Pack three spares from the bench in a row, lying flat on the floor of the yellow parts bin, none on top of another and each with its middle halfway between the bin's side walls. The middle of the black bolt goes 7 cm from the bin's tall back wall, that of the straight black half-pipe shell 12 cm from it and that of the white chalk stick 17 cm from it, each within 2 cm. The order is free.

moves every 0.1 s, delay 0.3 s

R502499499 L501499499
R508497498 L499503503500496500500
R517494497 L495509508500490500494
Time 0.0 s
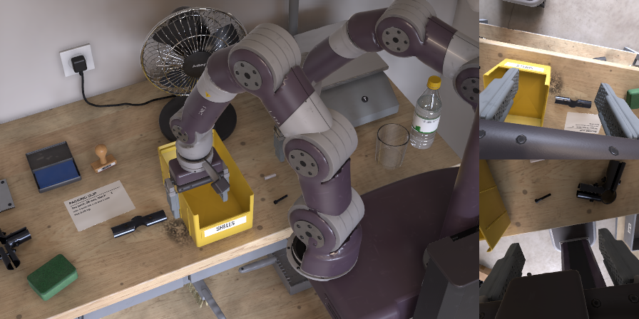C547 R530820553501600499592499540094e571712527 L473803502499600500409500460094e506689478

R530489496 L492513513500485500500
R543485495 L490515516500483500496
R551481493 L490516517501482500500
R555480492500500500500 L490517517501481500497
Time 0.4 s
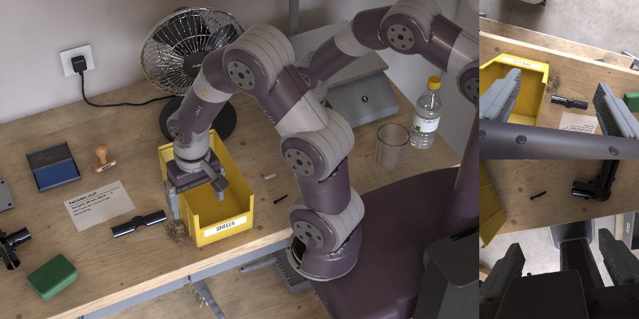C547 R535818552501600499592500540094e573710527 L471806504500600500413500451088e504690480

R555481492 L489517516500481500500
R554481492 L488517516500482500497
R550483493500500499500 L488517517501482500500
R545485494 L488517518501481500496
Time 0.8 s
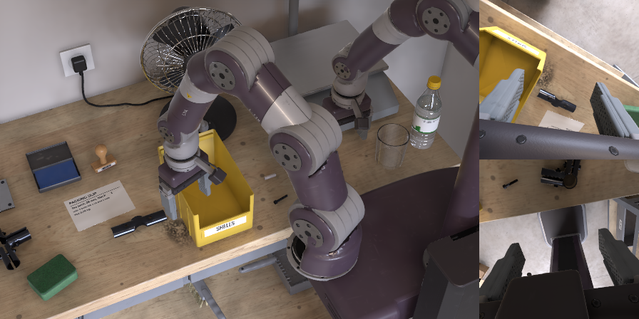C547 R555811550499600500592501540094e587700523 L466813511501600500429501430082e497697487

R537487495e519485490 L488517517500481499500e494511508
R528490496e512486494 L488517517500481499497
R517494497e506492496 L487517517500481500500
Re502497498 L488517517500481500497
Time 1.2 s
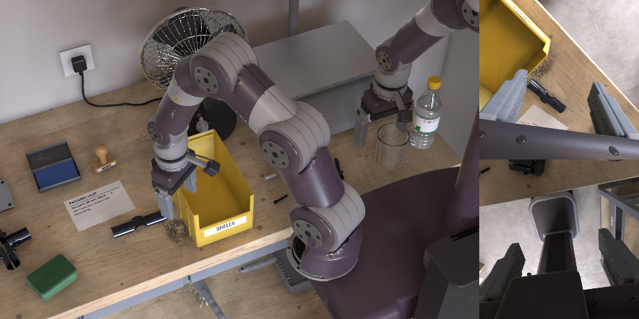C547 R575804548499600500592501540094e602692516 L460821519502600501450501413075e490704493

L488517517500482500500
L488517517501482500497
R502499499 L488517517501481500500
L488517517500481500497
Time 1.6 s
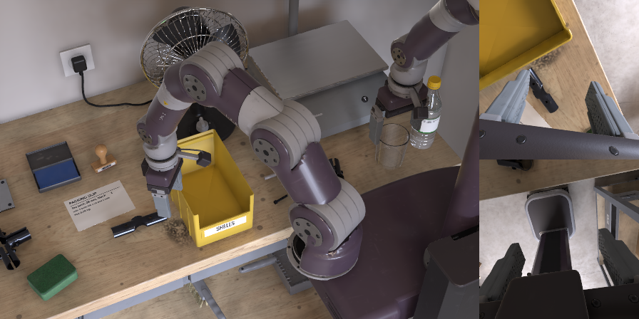C547 R580802548500600499592501540094e605689515 L455828526503600500476501403069e485713499

L489517517500482500500
L488516517500482500497
L488516517500481500500
L488517517500481500500
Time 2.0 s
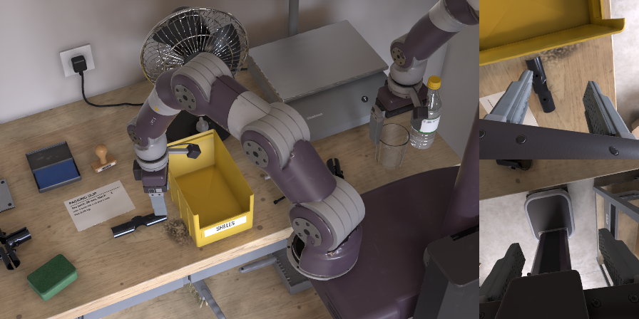C547 R581802548500600500592500540094e606688514 L449836533504600501503501400063e480723504

L490515515500483500500
L491512512500487500500
L495507508500492500500
L499502503501496500503
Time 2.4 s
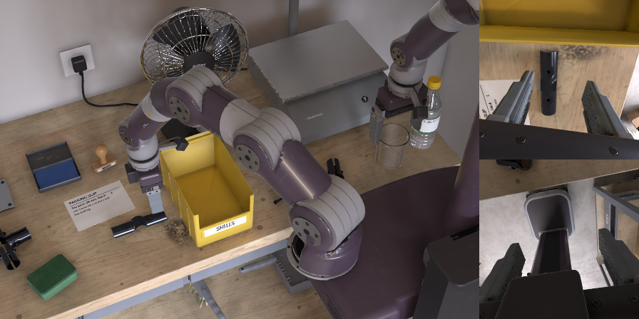C547 R580802548500600500592500540094e606688514 L444844540505600501530500405060e477734508

hold
L501498499500500501495
hold
L501499499
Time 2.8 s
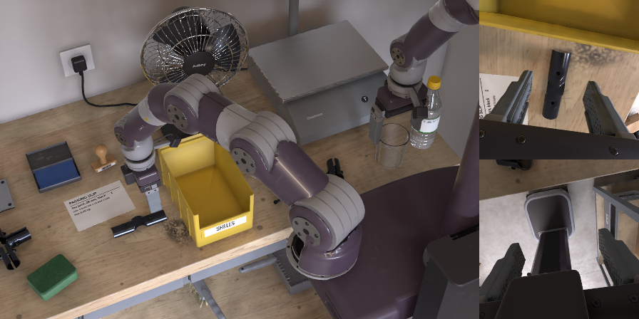C547 R580802548500600499592500540094e606688514 L441847543505600502540500408063e476740509

hold
hold
hold
hold
hold
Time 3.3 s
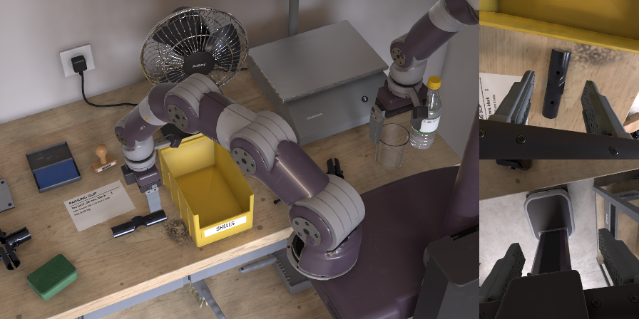C547 R580802548500600499592500540094e605688514 L441847543505600501540499408058e476740509

R502499499 L502498499
R503499499
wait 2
L500500499500500500503
L495506497
L489514494501500500494
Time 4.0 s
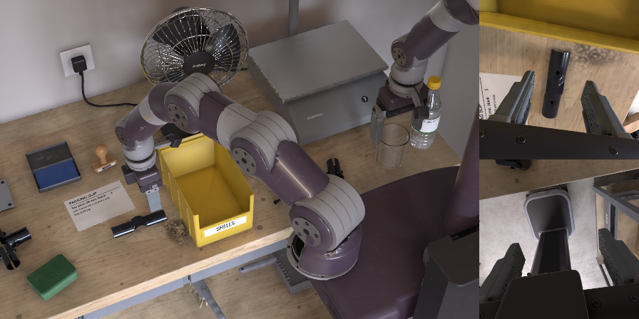C547 R581802548500600499592500540094e606688514 L442846543505600501540500408058e476740509

L484523492
L481528492
L484528493500499500500
L491524495
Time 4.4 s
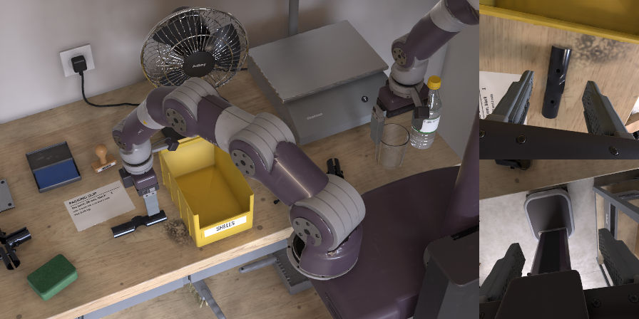C547 R581802548500600499592500540094e606688514 L439849541505600502540500408054e474743509

L496517497500500501500
L500510499500500501503
L501504500
L501500500501500501495
